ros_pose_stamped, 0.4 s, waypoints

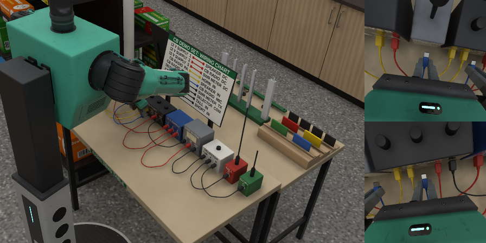R 564 104 51, 34 -8 -94, -21 -98 1, 14. L 593 237 52, 34 -8 -94, -21 -98 0, 14. Base. Camera -738 -1046 1335, 65 46 -60, 61 -79 7
right_pose: {position: {x: 0.5639, y: 0.1039, z: 0.0505}, orientation: {x: 0.979, y: -0.105, z: 0.175, w: 0.023}}
right_gripper: {position: 0.0139}
left_pose: {position: {x: 0.5926, y: 0.2372, z: 0.0515}, orientation: {x: 0.979, y: -0.104, z: 0.174, w: 0.021}}
left_gripper: {position: 0.0139}
base: {forward: 0.0000, left: 0.0000, turn_left: 0.000}

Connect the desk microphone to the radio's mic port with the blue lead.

right_pose: {position: {x: 0.5752, y: 0.0982, z: 0.0512}, orientation: {x: 0.980, y: -0.102, z: 0.173, w: 0.018}}
right_gripper: {position: 0.0000}
left_pose: {position: {x: 0.6023, y: 0.2416, z: 0.0510}, orientation: {x: 0.979, y: -0.108, z: 0.172, w: 0.018}}
left_gripper: {position: 0.0000}
base: {forward: -0.0001, left: 0.0000, turn_left: 0.000}
